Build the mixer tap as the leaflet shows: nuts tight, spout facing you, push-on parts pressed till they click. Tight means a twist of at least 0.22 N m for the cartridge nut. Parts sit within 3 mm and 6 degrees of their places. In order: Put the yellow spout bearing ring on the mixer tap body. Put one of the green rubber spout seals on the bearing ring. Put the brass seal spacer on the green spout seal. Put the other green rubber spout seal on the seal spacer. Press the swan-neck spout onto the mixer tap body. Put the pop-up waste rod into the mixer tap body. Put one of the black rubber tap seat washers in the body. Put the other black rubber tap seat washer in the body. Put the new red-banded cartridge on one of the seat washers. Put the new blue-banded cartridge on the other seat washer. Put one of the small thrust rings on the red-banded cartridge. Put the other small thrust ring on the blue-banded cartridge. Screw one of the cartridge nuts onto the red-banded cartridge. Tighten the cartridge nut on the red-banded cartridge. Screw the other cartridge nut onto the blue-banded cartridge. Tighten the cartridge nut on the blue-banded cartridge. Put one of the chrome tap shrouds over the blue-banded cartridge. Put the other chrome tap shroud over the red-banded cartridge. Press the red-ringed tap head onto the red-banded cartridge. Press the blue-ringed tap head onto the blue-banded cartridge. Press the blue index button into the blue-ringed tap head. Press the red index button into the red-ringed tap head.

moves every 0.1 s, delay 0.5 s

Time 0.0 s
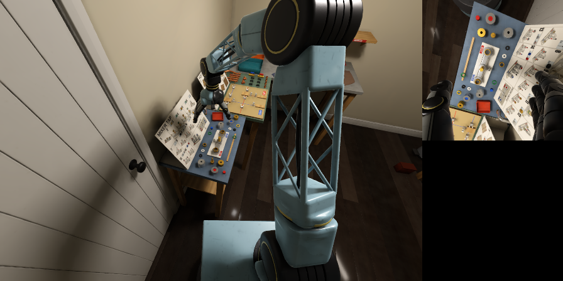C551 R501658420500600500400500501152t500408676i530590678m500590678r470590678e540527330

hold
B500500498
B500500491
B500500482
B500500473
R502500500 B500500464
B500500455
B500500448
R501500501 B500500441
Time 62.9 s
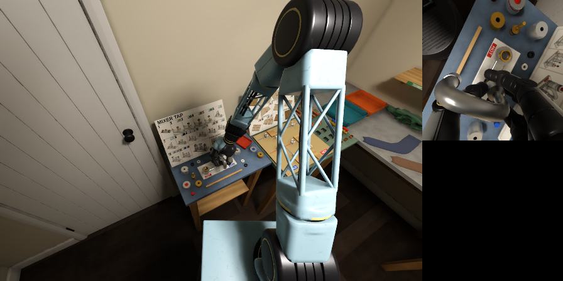C551 R510705380474597499423480560025t500480675i530493673m500528679r470499676e548533339

R499511500
R499509500
hold
hold
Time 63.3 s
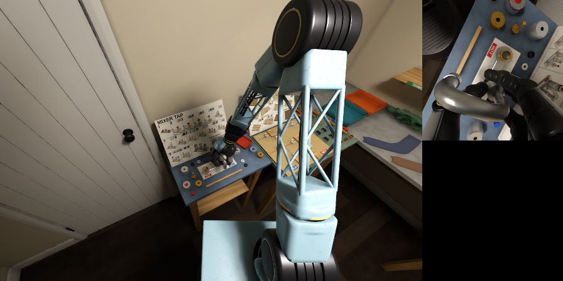C551 R510706380474597499423480560025t500480675i530493673m500528679r470499676e549533339

R500499500
hold
hold
hold
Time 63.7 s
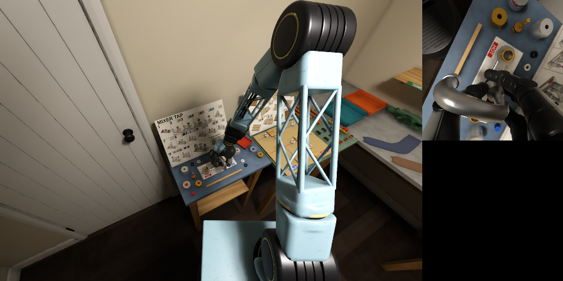C551 R510710380475597499423480560021t500481674i530493673m500526678r470499676e549536343

R500500500499500500500
R499501501
R499503501
R499505500
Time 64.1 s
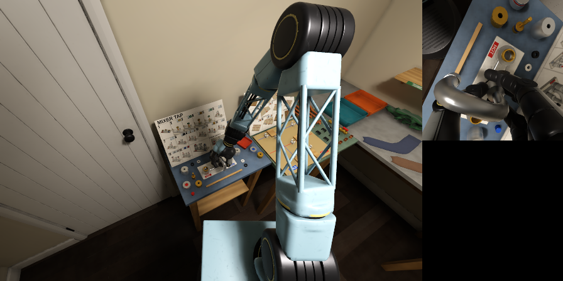C551 R510710380475597499423480560024t500480675i530493673m500527678r470499676e549536343

R499507500
hold
R499506501
Rt500518493m500482496r500494497
hold
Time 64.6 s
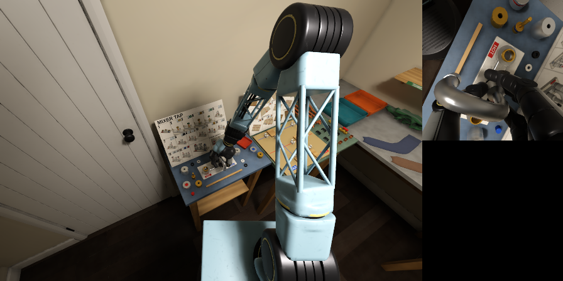C551 R510710380475597499423481560024t500480675i530493673m500527678r470499676e549536343

hold
R499503501t500513495i500502501m500484496r500499499
R499500501t500507498i500505503m500487497r500503501
R499500501t500501500i500507504m500490498r500505503
R499499502
hold
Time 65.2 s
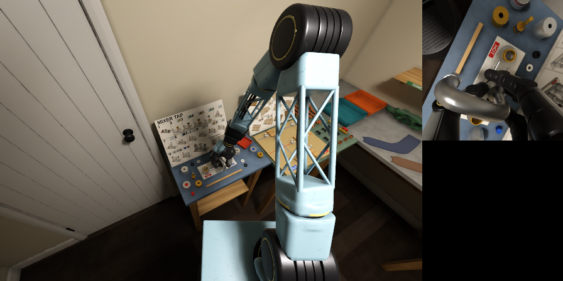C551 R510711380475597499423481560024t500480674i530493673m500528679r470497675e549536343

Rr500505502
R500499501r500506502
R500497501t500504499
R500495500
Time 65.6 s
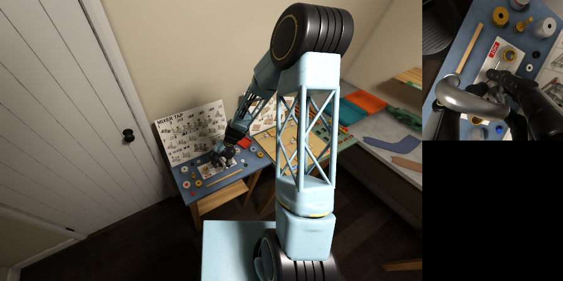C551 R510710380475597498423481561026t500479675i530499677m500528679r470498676e549536343

R500494500
hold
hold
hold
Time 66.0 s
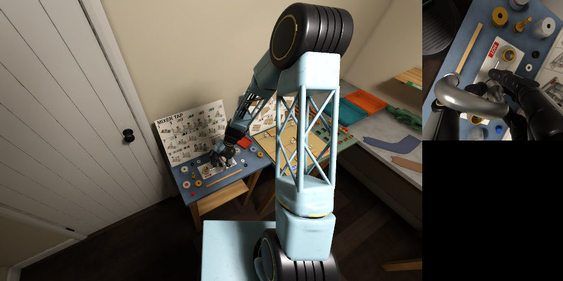C551 R510710380475597498423481561026t500478675i530500677m500527680r470498676e549536343

Rt500504499m500494498r500503501
Rt500501500m500498500r500501501
Rt500499500m500501500r500501500
Ri500501500
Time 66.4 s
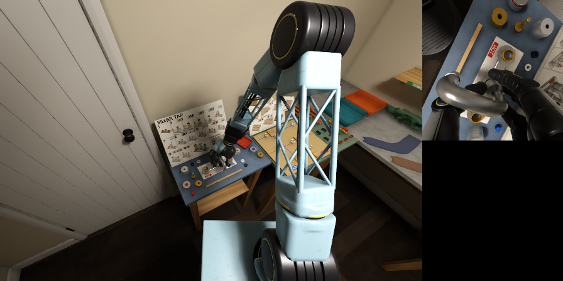C551 R510709380475597498423481561027t500477676i530500677m500527680r470499676e549535342

Rt500499500i500502500m500501500r500502500
Ri500502500r500503500
Rt500497499i500504500m500503499r500505500
Rt500494500i500509501m500506499r500511501
Rt500491499i500515500m500507498r500517501
Rt500489500i500514500m500507499r500526502
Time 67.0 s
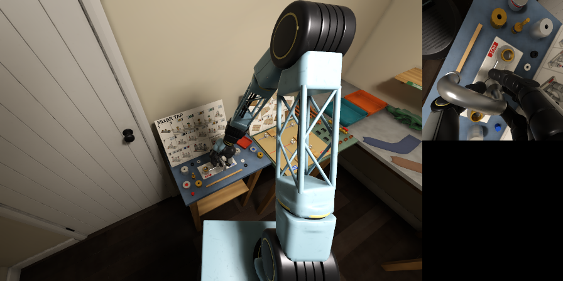C551 R510709380475597498423481560031t500475676i530502677m500529680r470500676e549535341

Rt500488500i500517500m500508499r500532501
Rt500490500i500518501m500507500r500525501
Rt500494500i500517501m500504500r500511501
Rt500498500m500500499r500501501
Rt500501500i500505500m500498500
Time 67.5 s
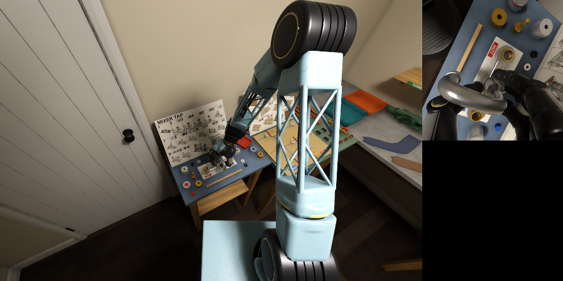C551 R510708380475597498423481560045t500467676i530514677m500536679r470516676e549535341

Rt500502500m500498500
Rt500503500m500497500
Rt500503500m500497500
R500499501m500497500
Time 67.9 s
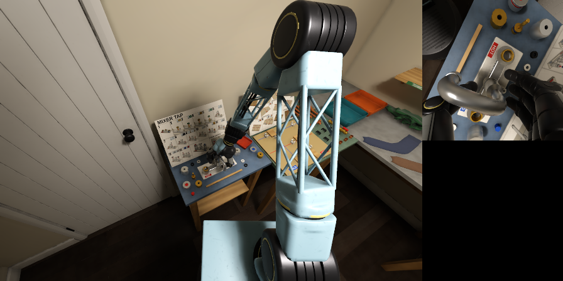C551 R510708380475597498423481560060t500459676i530534678m500542678r470537678e549535341

R500498501m500497500
R500496501500499500500
R502488505500495499500
R504480512500490498500m500499500
R507477526500480496500
R511481537499472494500
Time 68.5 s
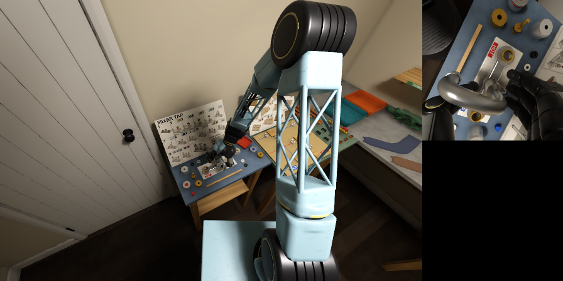C551 R510708380475597498423481560053t500462676i530535678m500538678r470536678e549535341

R512496537499472494500e486512513
R510510528500478495500e489518518
R506511515500488497500e493513513
R502505505
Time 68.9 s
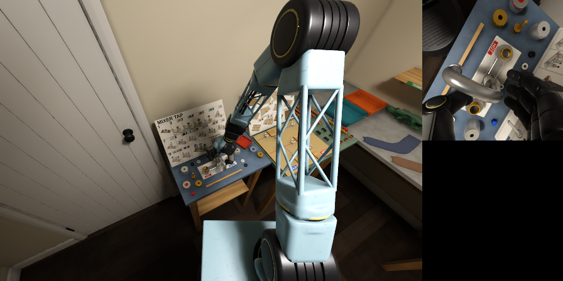C551 R512701385478597495414482548051t500462676i530535678m500536678r470536678e546532338

hold
R500500499501500500500
hold
hold
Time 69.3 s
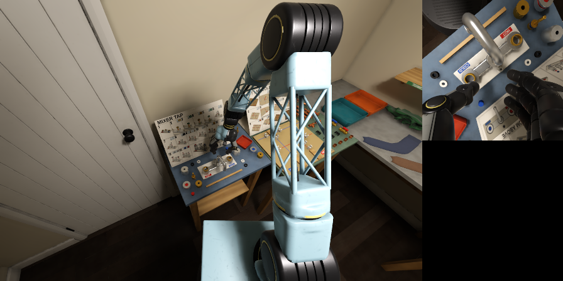C551 R516702396487598488402489519050t500462676i530535678m500536678r470536678e542537343

Ri500501500
Rt500492503i500512502m500508502r500513503
Rt500474506i500537503m500525505r500541502
Rt500457503i500560495m500540503r500565493
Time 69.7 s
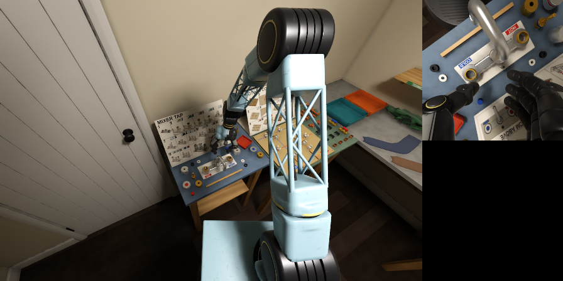C551 R516702397487599489402489518050t500462676i530535678m500536678r470536678e542537343

Rt500456498i500569481m500539498r500569479
Rt500468494i500543483m500530495r500542482
Rt500484495i500521488r500516490
Rt500492497i500513489r500510491
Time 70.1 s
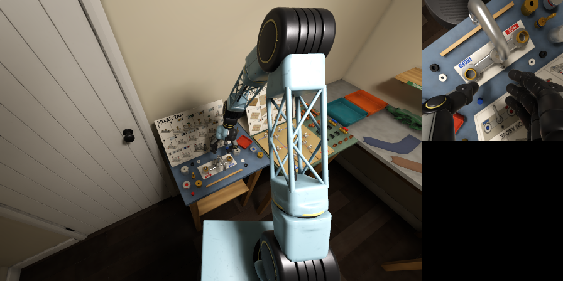C551 R516702397487599489402489518069t500453679i530550681m500546681r470552681e542537343

Ri500510492r500508493
Rt500500499m500499500
R501497502500498500500t500505500m500495500
R502494506500495499500t500508500m500492500
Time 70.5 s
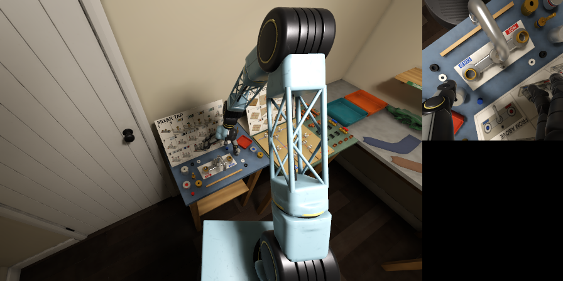C551 R516702397487599489402489518152t500411677i530615665m500588679r470616664e542537343

R504492512500491498500t500509499m500491499
R505493517501486497500t500510499m500490499
R507493523501482496500t500509499m500490499
R509492526502479496500t500508500m500490500
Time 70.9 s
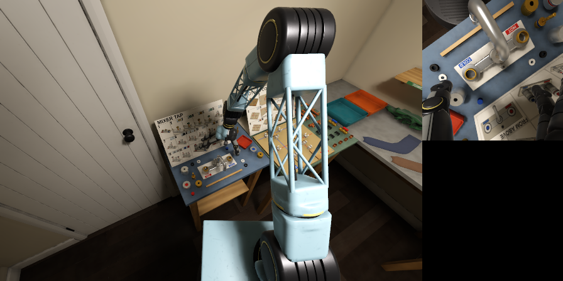C551 R516701397487599489402489516151t500412676i530625657m500586679r470624657e542537343

R510491529502477496500t500506500m500490500
R510491530503477496500t500506500m500490500
R510493530503477496500t500507500m500489500
R510495530504476496500t500508500m500489500
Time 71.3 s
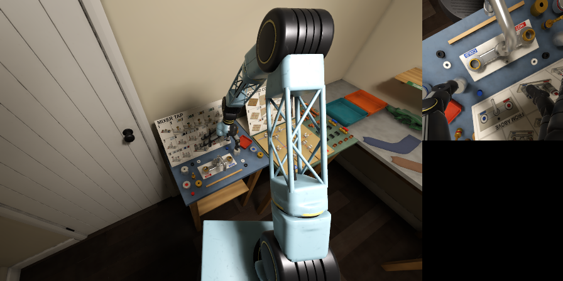C551 R519698405494599488400493494126t500423676i530625657m500572678r470624657e541538344

R510495530504476496500t500508500m500489500
R510494529504477496500t500509500m500489500
R509495528505477497500t500509500m500489500e500504504
R508496527505476498500t500509499m500488500
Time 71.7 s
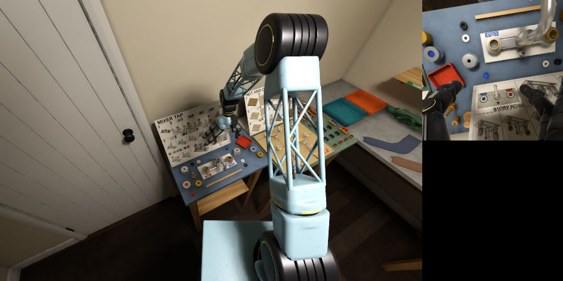C551 R523695417503600491408499461106t500431676i530625657m500560678r470624657e541541347

R509496527505476498500t500509499m500488500
R511496530506477498500t500509500m500488500
R512498531506477499500t500509500m500489500
R511499531505477499500t500510500m500489500
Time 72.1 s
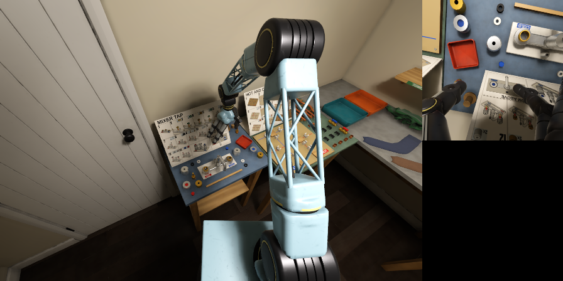C551 R527693428508600498424505435085t500439676i530625657m500548678r470624657e543544350

R512500531505477500500t500511500m500495500
R512499531506477500500t500512500m500495500
R512500529506478501500t500512500m500496500
R510500528505479501500t500512500m500497500
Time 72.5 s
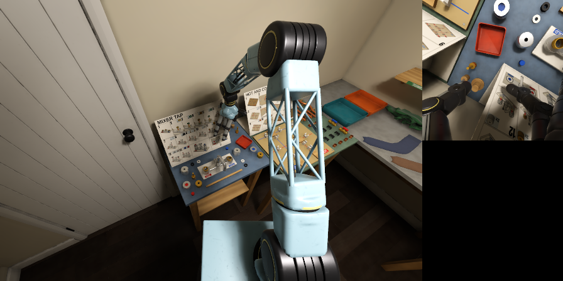C551 R532692442510599509454512412058t500450676i530625657m500532678r470624657e547546352

R509501524505481501500t500511500
R508503520504484501500t500504499i500498501m500492498r500499501
R506504515503488502500t500501500i500500499m500499500r500501500
R504506511502492502500t500502500i500501499m500501500
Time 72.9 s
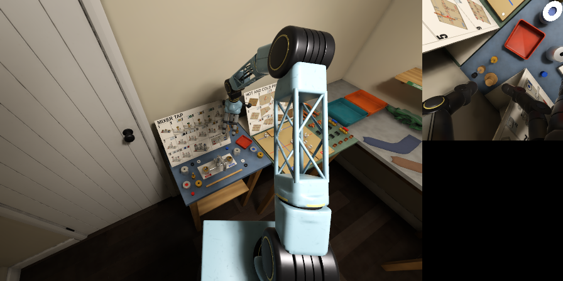C551 R536692455505598518485519403038t500464676i530625657m500525678r470624657e556550356

R503508506502495501500t500503500i500501500m500498500r500500501
R501508502t500508498i500497503m500489496r500494505
Rt500501501i500500501m500502501r500499500
Rt500500501r500503498
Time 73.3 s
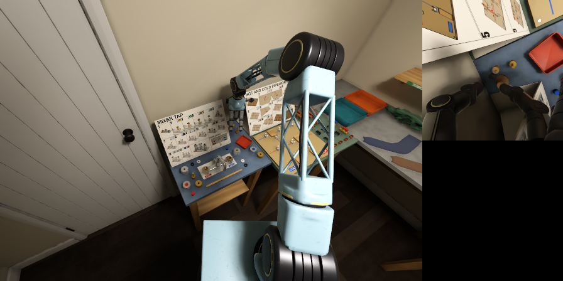C551 R539693463500597523504523403028t500470675i530623658m500521677r470624657e566556359

Rr500503497
Rr500505496
R500502500
R500512500
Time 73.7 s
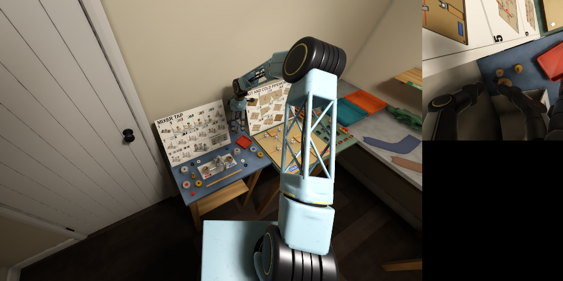C551 R539696464498597524509524403022t500474675i530624658m500519677r470619662e568558360

R500523500
R499525500
R499518500
R500508499
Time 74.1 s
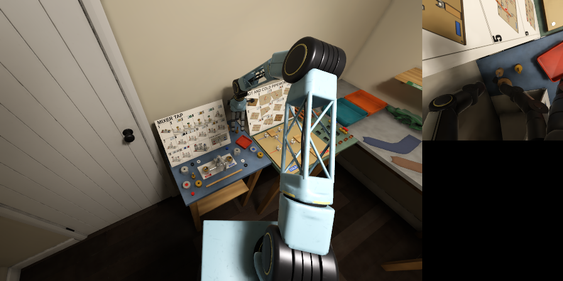C551 R539696464498597524508524403028t500473676i530624658m500524678r470624657e568558360

hold
hold
hold
Rt500504500m500496500
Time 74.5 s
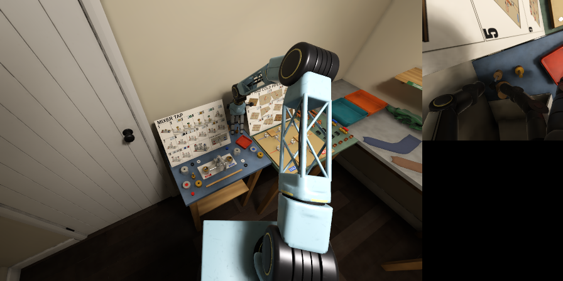C551 R539705464498597524508524403028t500473676i530624658m500524678r470625657e567563363

Rt500506500m500495500
Rm500494500
Rt500505500m500494500
Rt500505500m500494500
Rt500505500m500494500
Rt500501499m500498499
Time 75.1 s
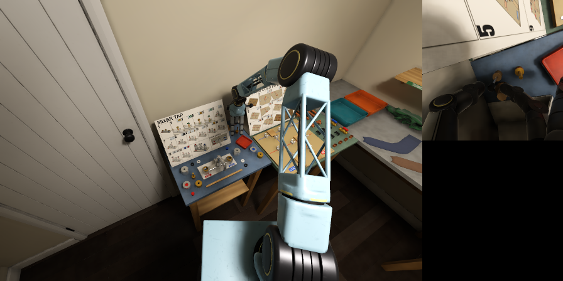C551 R539705464498597524508524403022t500476676i530624658m500521678r470625657e567563363

Rt500506497i500499500m500490495r500497503
Rt500511495i500496504m500482492r500493506
Rt500514494i500492506m500478490r500493506
R500500500i500492506r500492506
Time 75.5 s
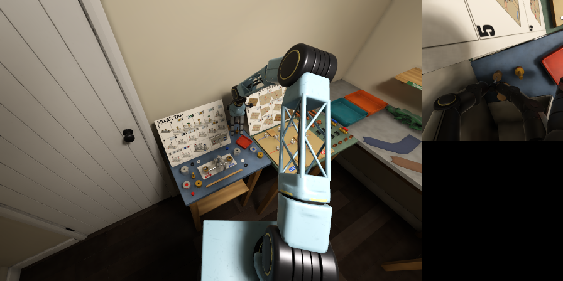C551 R539705464498597524508524403013t500480676i530624658m500516679r470625657e567563363

Ri500492506r500492506
Ri500492505r500492506
Ri500492505r500492505
Ri500493504r500492505
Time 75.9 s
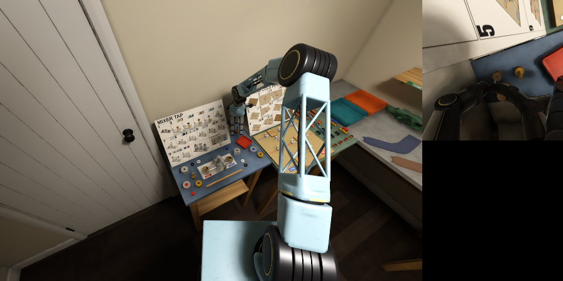C551 R539705464498597524508524403010t500481675i530619662m500515678r470620661e567563363

R500494500i500492504r500493504
R500483501r500492504
R500475499i500494503
R499475495500502500500i500494503r500494503
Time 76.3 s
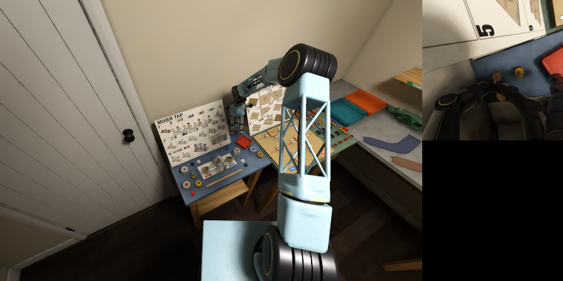C551 R539706464498597524508524403009t500482675i530608669m500514678r470611668e567563364

R497479483499506500500r500494503
R492480467497511500500
R489479453496516500500
R487480444495519500500
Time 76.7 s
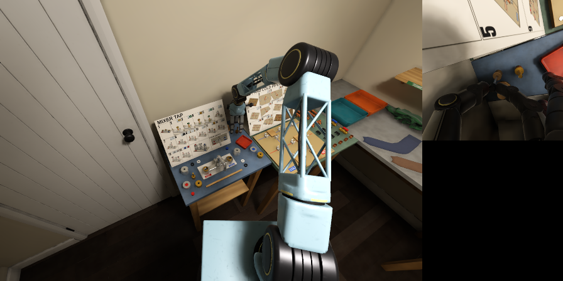C551 R539701464498597524508524403009t500482675i530600674m500514678r470601673e567560361

R483482442495521501500
R478484443494521501500
R474487444494520501500
R470493445494520501500
